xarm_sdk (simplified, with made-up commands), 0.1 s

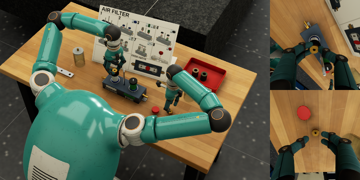R 383 -254 897, 0 0 -100, 100 0 0, 33, tips 0 -25 145, 12 25 147, -12 24 147. L 398 60 964, -1 0 -100, 85 -53 0, 13, tips 0 15 144, 12 -13 145, -12 -16 146. Base. Camera -653 -660 2337, 55 32 -77, 50 -86 0
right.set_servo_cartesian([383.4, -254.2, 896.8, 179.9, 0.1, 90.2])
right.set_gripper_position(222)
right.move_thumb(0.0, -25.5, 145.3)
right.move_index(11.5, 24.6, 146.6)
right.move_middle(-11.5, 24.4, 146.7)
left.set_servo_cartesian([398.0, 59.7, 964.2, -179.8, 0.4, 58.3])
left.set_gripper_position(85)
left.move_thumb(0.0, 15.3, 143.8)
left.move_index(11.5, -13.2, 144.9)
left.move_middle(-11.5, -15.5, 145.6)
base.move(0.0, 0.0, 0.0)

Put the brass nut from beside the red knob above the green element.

right.set_servo_cartesian([382.9, -254.3, 896.7, 179.9, 0.1, 90.2])
right.set_gripper_position(218)
right.move_thumb(0.0, -25.4, 145.1)
right.move_index(11.5, 24.4, 146.2)
right.move_middle(-11.5, 24.5, 146.0)
left.set_servo_cartesian([395.6, 57.8, 965.1, -179.8, 0.4, 29.2])
left.set_gripper_position(0)
left.move_thumb(0.0, 10.8, 141.8)
left.move_index(11.5, -10.3, 143.5)
left.move_middle(-11.5, -12.0, 144.0)
base.move(-0.2, -0.1, 0.0)
